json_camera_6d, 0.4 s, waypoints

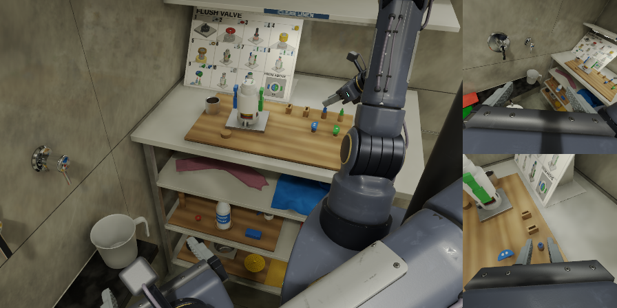R 320 -175 1200, -54 27 80, 64 -49 60, 30. L -99 151 469, -41 -16 90, 83 -47 30, 110. Base. Camera 707, -1 -78 -63
{"right": {"position": [0.320, -0.175, 1.200], "rotation": [-0.547, -0.832, -0.094, 0.637, -0.486, 0.598], "gripper": 0.030}, "left": {"position": [-0.099, 0.151, 0.469], "rotation": [-0.373, -0.870, -0.324, 0.831, -0.468, 0.301], "gripper": 0.110}, "base": [0.000, 0.000, 0.000]}

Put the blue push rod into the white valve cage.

{"right": {"position": [0.313, -0.154, 1.222], "rotation": [-0.560, -0.823, -0.094, 0.630, -0.497, 0.597], "gripper": 0.030}, "left": {"position": [-0.099, 0.151, 0.469], "rotation": [-0.373, -0.869, -0.325, 0.831, -0.468, 0.300], "gripper": 0.110}, "base": [0.000, 0.000, 0.000]}
